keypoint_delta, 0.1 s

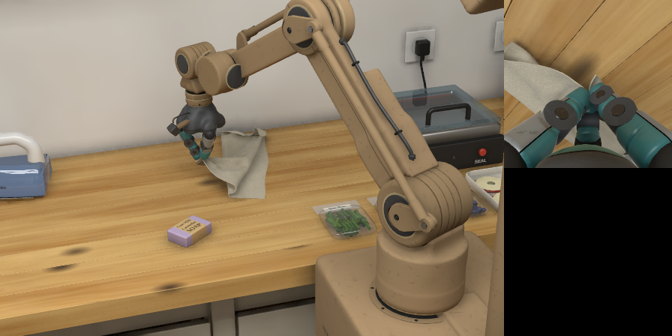R -141 806 1734, 0 100 0, -46 0 89, 0, tips 0 -7 118, 11 6 121, -8 5 119. Camera 885, -2 44 90, 100 4 0

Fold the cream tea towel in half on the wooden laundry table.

R504490500506501490495501510t500521481i474485473m523487476
